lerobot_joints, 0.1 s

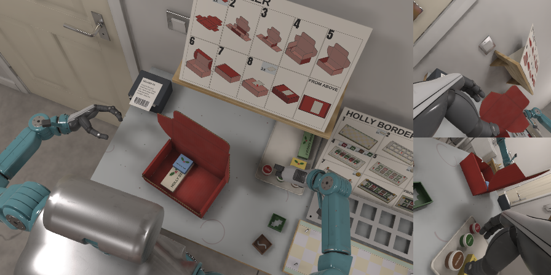R joints 55 58 -57 82 107 -60 -94, 517 -308 933, 35 4 -94, -7 100 1, 62, tips 15 8 124, 21 86 125, 4 85 125. L joints -14 49 7 104 142 -51 -6, 382 263 1041, -6 -100 -1, -100 6 0, 60, tips 15 -10 124, 21 -84 125, 4 -84 125. Torso joints 361. Base. Camera 9 -245 2281, 35 17 -92, 44 -90 0
{"right_j1.pos": 54.6, "right_j2.pos": 57.6, "right_j3.pos": -56.9, "right_j4.pos": 81.7, "right_j5.pos": 106.9, "right_j6.pos": -60.2, "right_j7.pos": -93.6, "right_grip.pos": 65, "right_thumb_x.pos": 15.0, "right_thumb_y.pos": 8.1, "right_thumb_z.pos": 124.3, "right_index_x.pos": 20.9, "right_index_y.pos": 85.6, "right_index_z.pos": 125.3, "right_middle_x.pos": 4.4, "right_middle_y.pos": 85.1, "right_middle_z.pos": 125.0, "left_j1.pos": -14.5, "left_j2.pos": 49.3, "left_j3.pos": 7.5, "left_j4.pos": 104.1, "left_j5.pos": 142.5, "left_j6.pos": -50.8, "left_j7.pos": -6.1, "left_grip.pos": 62, "left_thumb_x.pos": 14.9, "left_thumb_y.pos": -9.6, "left_thumb_z.pos": 124.3, "left_index_x.pos": 20.9, "left_index_y.pos": -84.2, "left_index_z.pos": 125.3, "left_middle_x.pos": 3.8, "left_middle_y.pos": -84.5, "left_middle_z.pos": 125.4, "t1.pos": 360.7, "forward.pos": 0.0, "left.pos": 0.0, "turn_left.pos": 0.0}

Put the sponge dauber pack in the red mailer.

{"right_j1.pos": 57.8, "right_j2.pos": 48.6, "right_j3.pos": -56.7, "right_j4.pos": 65.7, "right_j5.pos": 105.8, "right_j6.pos": -63.6, "right_j7.pos": -100.9, "right_grip.pos": 65, "right_thumb_x.pos": 15.0, "right_thumb_y.pos": 7.6, "right_thumb_z.pos": 124.3, "right_index_x.pos": 20.9, "right_index_y.pos": 85.7, "right_index_z.pos": 125.4, "right_middle_x.pos": 4.4, "right_middle_y.pos": 85.2, "right_middle_z.pos": 125.0, "left_j1.pos": -14.5, "left_j2.pos": 49.3, "left_j3.pos": 7.5, "left_j4.pos": 104.2, "left_j5.pos": 142.5, "left_j6.pos": -50.8, "left_j7.pos": -6.1, "left_grip.pos": 63, "left_thumb_x.pos": 15.0, "left_thumb_y.pos": -9.3, "left_thumb_z.pos": 124.2, "left_index_x.pos": 20.8, "left_index_y.pos": -84.9, "left_index_z.pos": 125.4, "left_middle_x.pos": 3.8, "left_middle_y.pos": -84.9, "left_middle_z.pos": 125.3, "t1.pos": 360.7, "forward.pos": 0.2, "left.pos": 0.0, "turn_left.pos": 0.0}
